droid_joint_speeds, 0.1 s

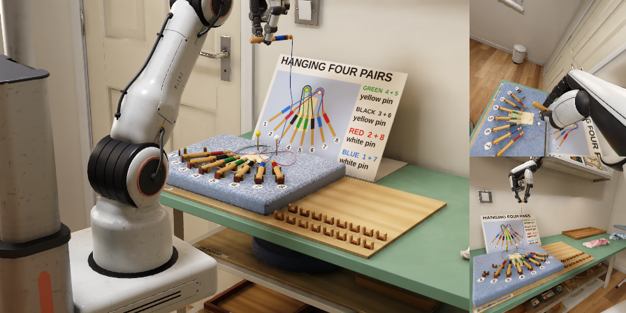R joints -12 30 49 -2 114 -103, 617 262 386, -12 -1 -99, 10 99 -3, 0, tips 22 51 177, 23 81 178, 9 64 89, -14 61 80, -31 60 72. Torso joints 453. Camera -602 -1124 713, 60 73 -33, 78 -63 0

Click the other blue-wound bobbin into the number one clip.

[-0.01, -0.07, 0.22, 0.06, -0.25, 0.06, 1.00, 0.000, 0.000, 0.000, 0.000, 0.000, 0.000, 0.000, 0.000, 0.000, 0.000, 0.000, 0.000, 0.000, 0.000, 0.000, 0.000]
